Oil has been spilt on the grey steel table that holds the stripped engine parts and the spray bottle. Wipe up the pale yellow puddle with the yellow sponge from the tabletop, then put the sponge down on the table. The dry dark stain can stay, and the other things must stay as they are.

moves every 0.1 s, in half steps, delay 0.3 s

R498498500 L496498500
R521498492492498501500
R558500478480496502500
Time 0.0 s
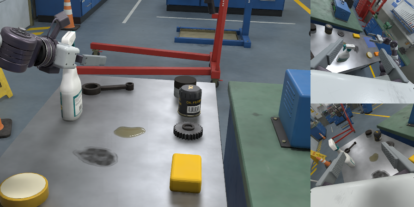C524 R459578500544529585587510452104e368582437 L405537586572529437446466423104e333534686

R591500465468494503500
R611502459462494502497
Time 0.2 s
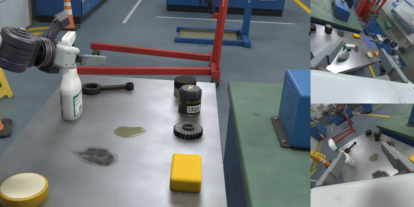C524 R459578499544530585587510452104e368582437 L405537586572529437446466423104e333534686

R613506459460494502500
R613514459460494502500e627396528
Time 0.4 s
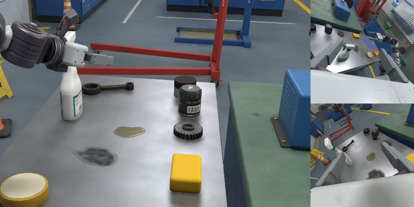C524 R466578497542537583588507453104e373576436 L404537586572529437446466423104e333534686

R608526457458496502500e629410544
R603540460458496502500e626432554
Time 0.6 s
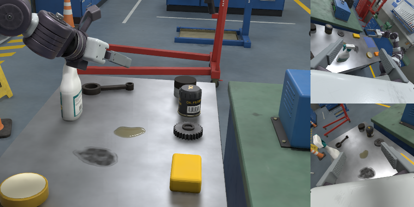C524 R477578492540547579589501455101e384564435 L405537585572529437446466423104e333534686

R589552463462496502497e612456556
R570554471470496503500e593480551
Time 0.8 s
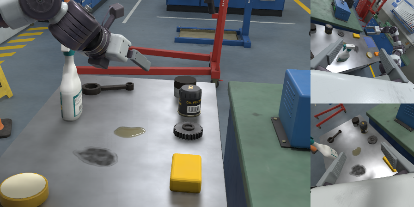C524 R489580488537558573590496457101e396553437 L405537586572529437446466423104e333534686

R554552475474496502500e577492547
R546550477474498501500
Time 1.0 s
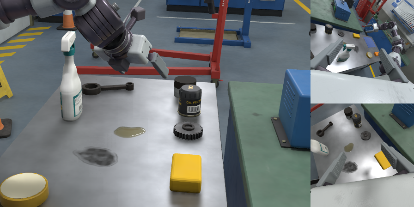C524 R499585485535568565591491460099e408545442 L405537586572529437446466423104e332534686

R544552478474498501500
R544556478476498500500
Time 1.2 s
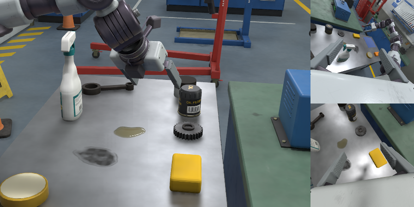C524 R505590482533574559592489462098e418543448 L405537586572529437446466423104e332534686

R544562478476496500503e546478544
R544570478472496501503e545478546 L498500500
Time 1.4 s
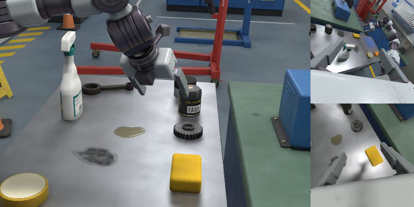C524 R510596480532579553592486464098e424542452 L405537586572529437446466423104e332534686

R544580478468496501503e547480552
R540586478468496501494e549498552
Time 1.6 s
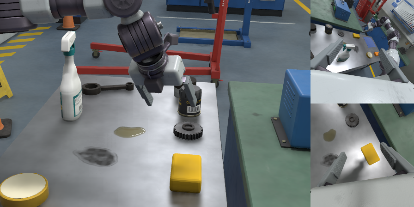C524 R514602478531583547593484466098e429541456 L405537586572529437446466423104e332534686

R534586483470494501500e547508550
R525568486476496500500e538518539
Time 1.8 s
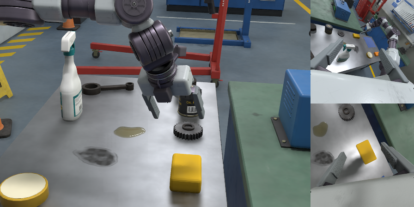C524 R519609475530587539594482470101e434538460 L405537586572529437446466423104e332534686

R511538493486498499500
hold
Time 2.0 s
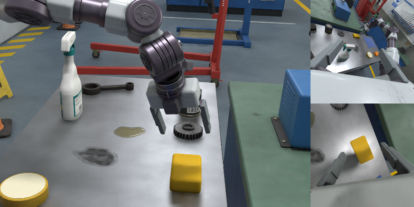C524 R523618473528591531594480473097e438537465 L405537586572529437446466423104e333534686

hold
hold
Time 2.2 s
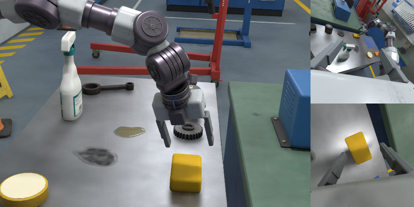C524 R525625472527593524595479476095e443539470 L405537586572529437446466423104e332534686

hold
hold
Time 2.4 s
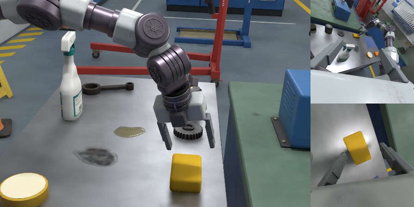C524 R525625472527593523595478477095e443540470 L405537586572529437446466423104e332534686

hold
hold
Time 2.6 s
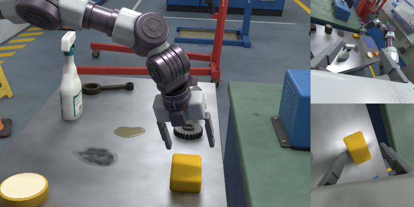C524 R525625472528593523595478476095e443540470 L405537585572529437446466423104e332534686

hold
hold
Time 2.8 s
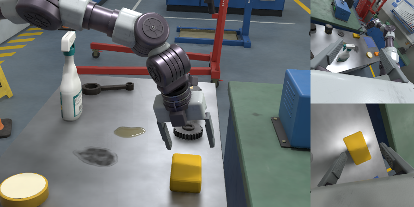C524 R526625472528593523595478476095e443540470 L405537586572529437446466423104e332534686

hold
R494494501
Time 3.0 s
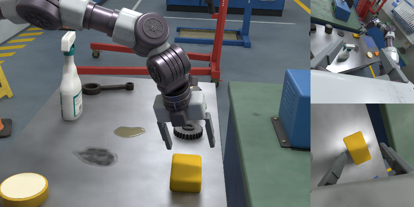C524 R526625472528593523595478476095e443540470 L405537586572529437446466423104e332534686

R492494501
R492494501
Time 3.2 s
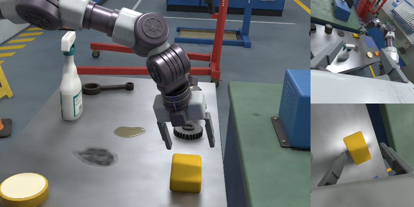C524 R525625472528593523595478476095e443540470 L405537586572529437446466423104e332534686

hold
hold
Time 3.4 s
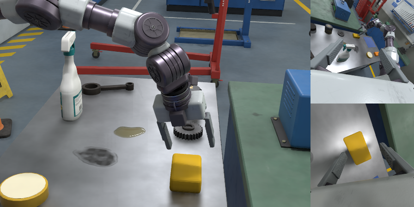C524 R525625472528593523595478476095e443540470 L405537586572529437446466423104e332534686

hold
R492528503
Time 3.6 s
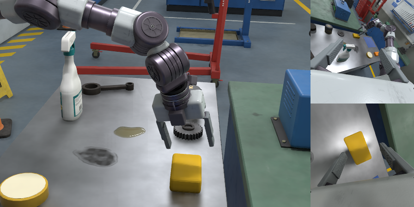C524 R525625472528593523595478477095e443539470 L405537586572529437446466423104e332534686

R490558505
R488576503500502500500
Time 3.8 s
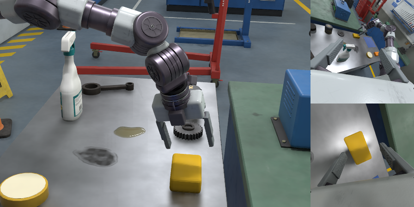C524 R525625472528593523595478477095e443539470 L405537586572529437446466423104e332534686

R492566503
R492556503
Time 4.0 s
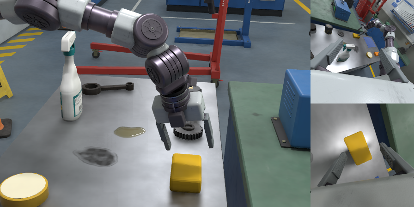C524 R524628472527593523595478477095e443540470 L405537586572529437446466423104e333534686

R494544503500500498460
R496524500500500498460
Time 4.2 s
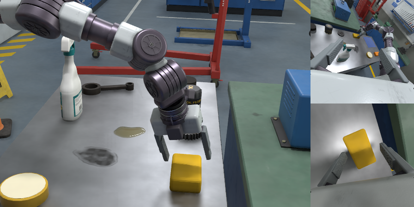C524 R524636472528593523595478476095e443544469 L405537586572529437446466423104e333534686

R496510500500500500460
R496500502500500500462
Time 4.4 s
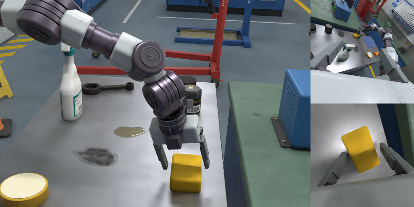C524 R524642473528593523594478476095e444547469 L405537585572529437446466423104e333534686

hold
R496496500
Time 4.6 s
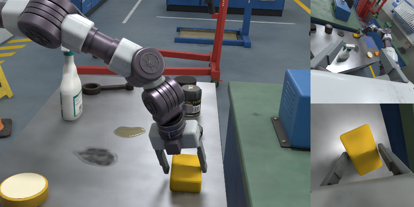C524 R524644472528593523594478476081e444549469 L405537586572529437446466423104e332534686

hold
hold
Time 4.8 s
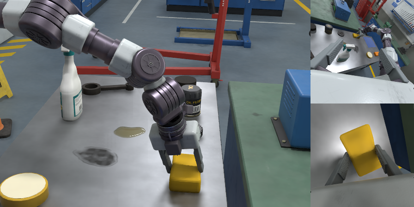C524 R524644473528593523594478476065e445549469 L405537586572529437446466423104e332534686

hold
hold
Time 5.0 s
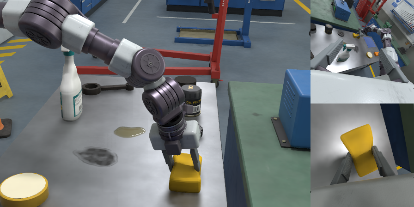C524 R524644473528593523594478476050e445549469 L405537586572529437446466423104e332534686

R489468509500496500500
R482442524500492500500
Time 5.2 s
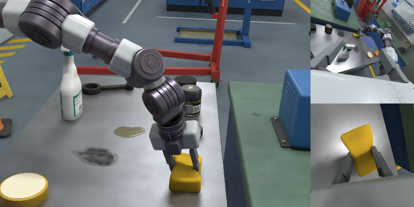C524 R524644473528593523594478476049e445549469 L405537586572529437446466423104e332534686

R471434549500490498500
R456452569500488500500
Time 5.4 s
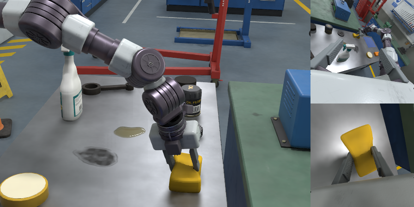C524 R524644473528593523594478476049e445549469 L405537586572529437446466423104e332534686

R446474586500488500500e474478476
R443488592500488500500
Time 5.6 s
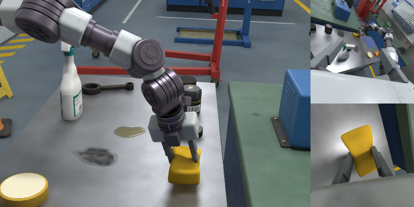C524 R522638475527593524595478479049e443546468 L405537585572529437446466423104e333534686

R441498596500488500500
R443498596500488500500
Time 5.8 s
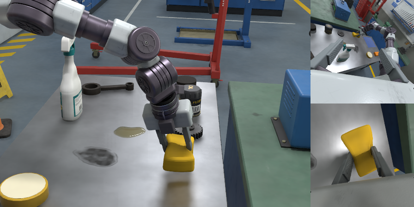C524 R518634483527593525596477483049e440542466 L405537586572529437446466423104e332534686

R441496598500488500500
R441496598500488500500
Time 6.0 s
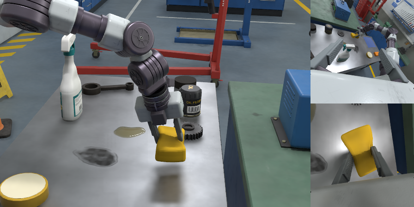C524 R513634492526593526596477486049e437540463 L405537586572529437446466423104e333534686

R441504596500486502500
R445514592502486502500
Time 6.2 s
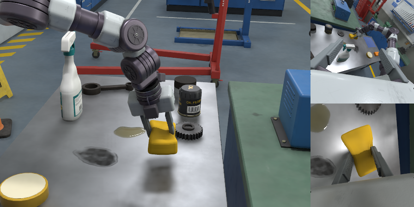C524 R507634502525593526597477490049e436539462 L405537585572529437446466423104e333534686

R453524579502490500500
R464524562502492500500
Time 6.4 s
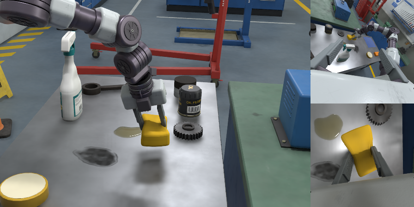C524 R502634511524593527597477494049e436538463 L405537586572529437446466423104e333534686

R477514534
R489504513
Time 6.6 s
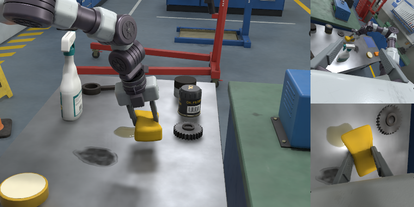C524 R497635520522593528597477498049e438539464 L405537586572529437446466423104e333534686

hold
hold
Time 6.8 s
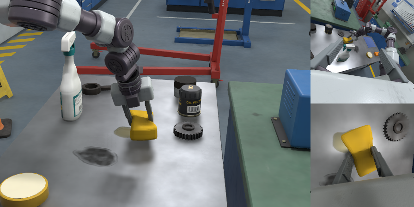C524 R494638526521593529597477501049e440541465 L405537586572529437446466423104e333534685

hold
hold
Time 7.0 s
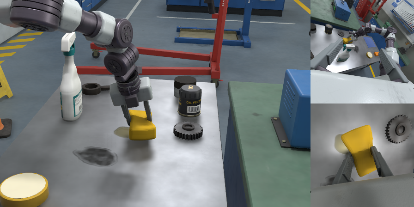C524 R493639526521593529597478501048e440541466 L405537586572529437446466423104e333534685

hold
hold
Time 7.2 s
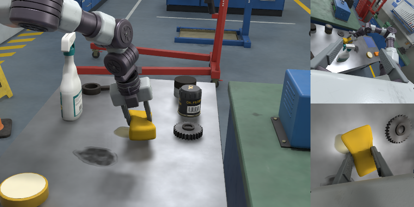C524 R493639526521593530597478501048e440541466 L405537585572529437446466423104e333534685

R498498500
hold
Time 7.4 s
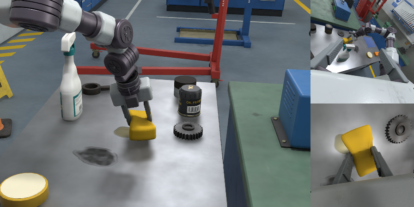C524 R493639526521593530597478501048e440541466 L405537586572529437446466423104e333534685

hold
hold
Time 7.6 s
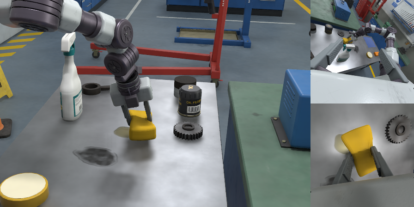C524 R493639526521593530597478501048e440541466 L405537586572529437446466423104e333534686

R501512506
R503526514
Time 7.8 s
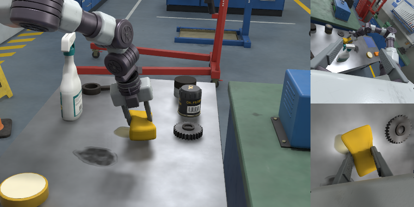C524 R493639526521593530597478501048e440541466 L405537586572529437446466423104e333534686

R508534523
R511526533
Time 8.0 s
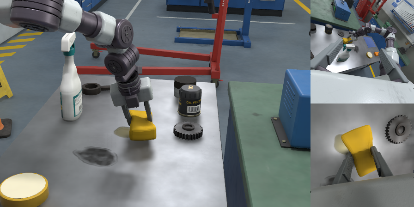C524 R494639526521593530597478501048e440541466 L405537586572529437446466423104e333534686

R505514550
R490504563
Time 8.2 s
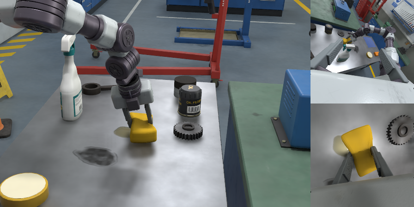C524 R494642528521593529598478501048e442542468 L405537585572529437446466423104e333534685

R463498558
R442498540
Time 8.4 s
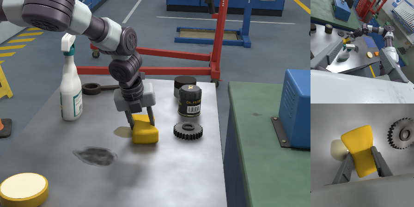C524 R496645531521593529598478501048e445542472 L405537586572529437446466423104e333534685

R427498513
R423500493
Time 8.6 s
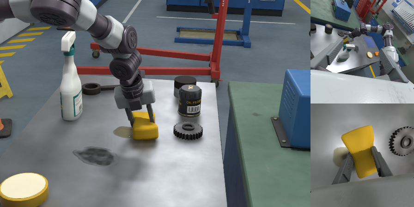C524 R495645538521593529597478501048e448540477 L405537586572529437446466423104e333534685

R429498471e466532443
R441498453e455544430
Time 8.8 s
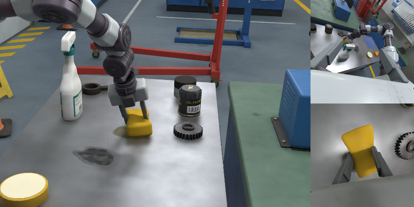C524 R489645541521593529597477501048e449539478 L405537586572529437446466423104e333534685

R468500441e454526438
R500500436e466494465
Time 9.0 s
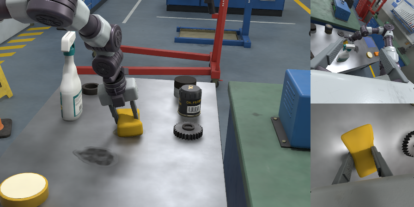C524 R481645540522593530597477500048e446540474 L405537586572529437446466423104e333534685

R535500442e485488487
R557500464e502510500
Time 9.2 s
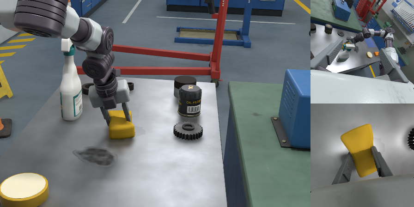C524 R476645536522593530597477500048e442544467 L405537585572529437446466423104e333534685

R567500489e519526514
R571498507e534510535
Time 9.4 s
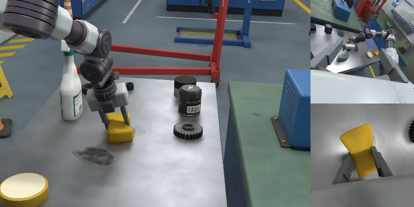C524 R477645529521593530597477501048e438544463 L405537585572529437446466423104e333534685

R563498528e546486558
R547496550e551470575
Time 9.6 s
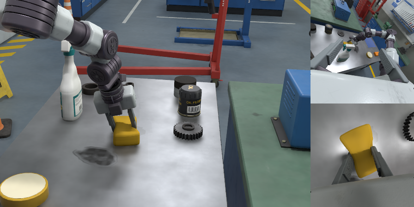C524 R484645527521593530597478501048e438544463 L405537586572529437446466423104e333534685

R514496567e545472572
R484498568e531482553
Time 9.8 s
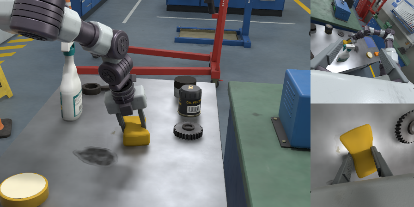C524 R491645528521593530598478501048e440546465 L405537585572529437446466423104e333534685

R452498549
R432498523
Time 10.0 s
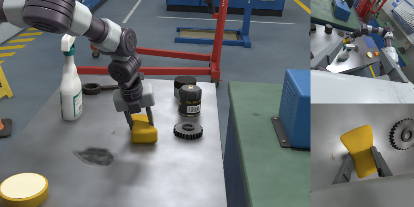C524 R495645533521593529598478501048e445543472 L405537585572529437446466423104e333534685

R422498500
R424498483
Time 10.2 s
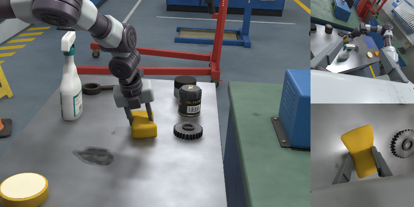C524 R493645540521593529598478501048e448540477 L405537586572529437446466423104e333534685

R441498468
R460500460
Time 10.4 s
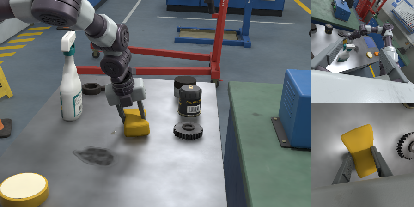C524 R486645541521593529597477501048e448540477 L405537586572529437446466423104e333534685

R477500454e466524455
R499500446e471490471
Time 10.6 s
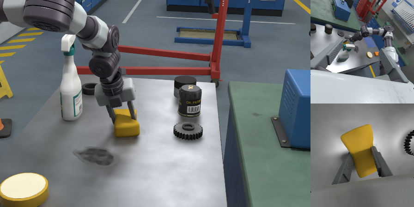C524 R479645539522593530597477501048e445542472 L405537585572529437446466423104e333534685

R522498442
R548500459498500500500
